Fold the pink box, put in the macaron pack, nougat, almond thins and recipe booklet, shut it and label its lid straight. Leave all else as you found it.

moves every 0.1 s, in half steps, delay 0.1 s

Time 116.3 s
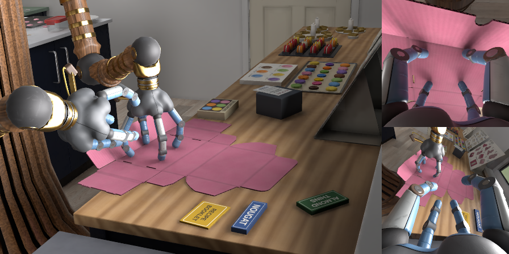C520 R449604539544544578574531441058t500456686i568500682m499534690r468503690e353599561 L461648617500600500462500592116t500568679i568500679m500432679r432500679e406608701

Rt500486499i510500497
Rt500486498i509500498
R501498504t500486498
R502502506t500486497 L500500503
R506510508503502500500t500486496e497500495 L500502503498500497500
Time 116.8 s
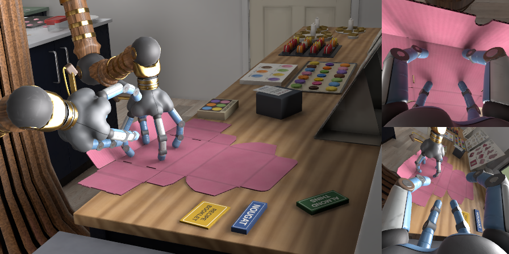C520 R449604539544544578574531441080t500434684i579500679m499534690r468503690e353599561 L461648617500600500462500592116t500568679i568500679m500432679r432500679e406608701

R511518512506504501500t500488496 L498500504497500495500
R515524514507504503500e491500494 L495498503497500492500
R520530518508504501500e487498492 L495500503496500488500
R519532516508504501500t500499499 L495500503495500486500
R519534516508504501500 L495502503495500489500
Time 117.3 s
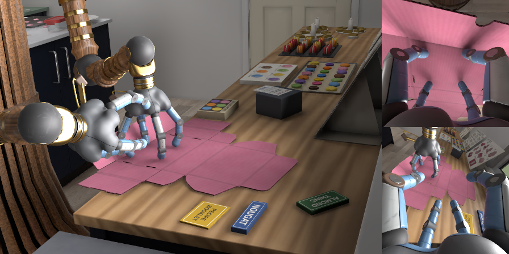C520 R454611542546539580572536441094t500420679i580500679m499534690r468503690e350599561 L461648617507600496462506592116t500568679i568500679m500432679r432500679e403609703

R519534516508506501500 L496502505496500488500i500499500
R520534515508506501500 L496500505495500486500
R520534515508506501500 L495500503495498486500
R521534512508506501500 L495500503495498486500
R518536512508504504500 L497500502495500486500
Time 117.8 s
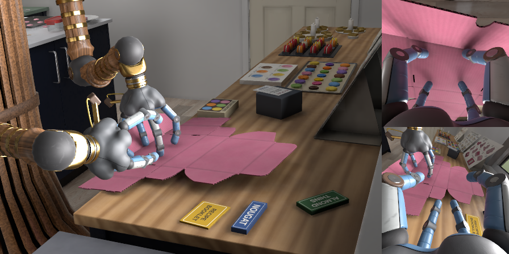C520 R460621546549533581569543441094t500420679i580500679m499534690r468503690e352600564 L460647617517598492463514592116t500567679i568500678m500432679r432500679e398610708

R515534511507504503500 L497500502495500486500
R515532511507506503500 L497502502495500486500
R518532512507506503500 L495502503495500486500i500498501
R518534512506504501500 L496500505495498486500
R516532508506504501500 L498500504496498488500
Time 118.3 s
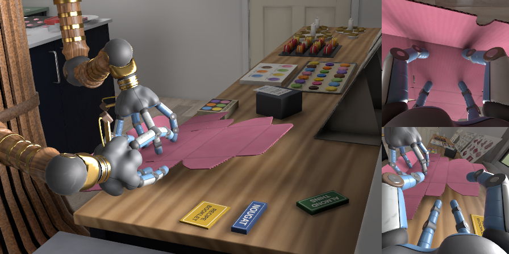C520 R465631549551527581565549442094t500420679i580500679m499534690r468503690e355600565 L459647618528595487465522591116t500568679i567500679m500432679r432500679e392611713

R513530508506504501500 L497502502495500489500
R512524506504504502500 L498502501496500491500
R512518506e505494489 L500502503497498492500
R506510505501502502500 L500502503498498494500
Li501497501
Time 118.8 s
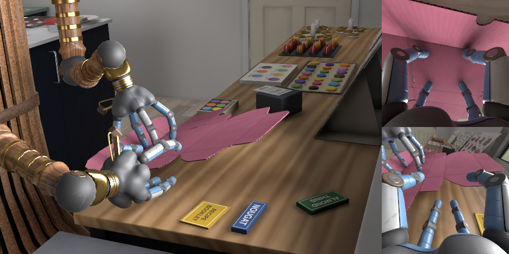C520 R469638550553524581563552443094t500420679i580500679m499534690r468503690e358599563 L459646618534593484467528590116t500568679i568501679m500432679r432500679e388612717

hold
hold
Li501497500
hold
hold
R505500511499500498500 Li501496500
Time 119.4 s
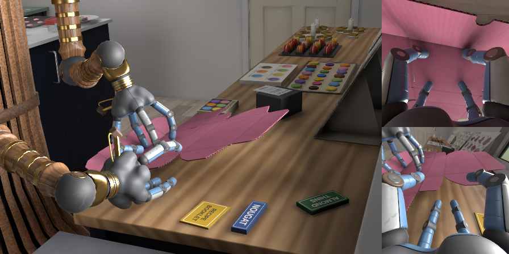C520 R469638550553524581563553443094t500420679i580500679m499534690r468503690e357599563 L459646618535592484467528590116t500568679i567501679m500432679r432500679e388612717

R511500522
R516500533499498498500
R520500539498498497500
R524500542 Li501497501
R523500543498500497500
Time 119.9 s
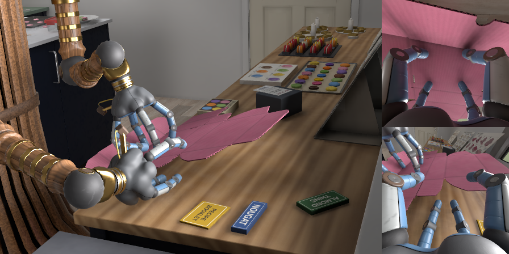C520 R472639556553524581564551443094t500420679i580500679m499534690r468503690e358600566 L459647618535592484467528590116t500567679i568500678m500432679r432500679e388612717

R522502545
R521502547499500496500
R522500545
R525500546498500497500
R524502544
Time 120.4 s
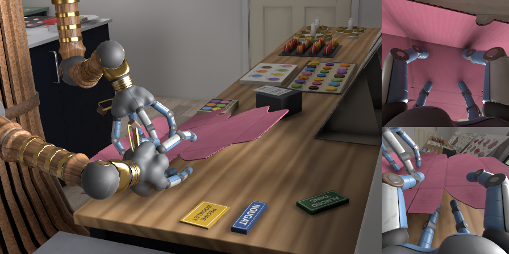C520 R479640568553524581566549443094t500420679i580500679m499534690r468503690e360603572 L459646618535592484467528590116t500567679i568500679m500432679r432500679e388612717

R523502540499500498500 Li502498501
R518500529498500497500
R511500522
R504500512
Li502498500
